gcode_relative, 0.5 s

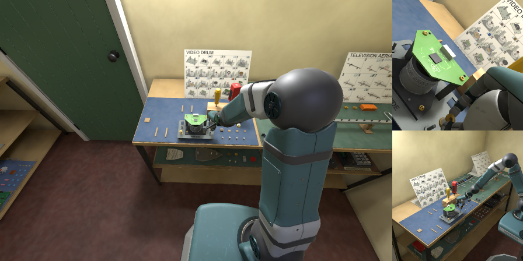R 534 194 80, 3 1 -100, 93 36 3, 3, tips 16 33 124, 16 58 125, 7 45 63. Base. Head 10 53. Camera 13 186 729, 59 11 -80, 18 -98 0

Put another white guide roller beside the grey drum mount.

G91 G1 X-3.1 Y1.4 Z-2.2 A0.0 B0.0 C0.0 S0.0
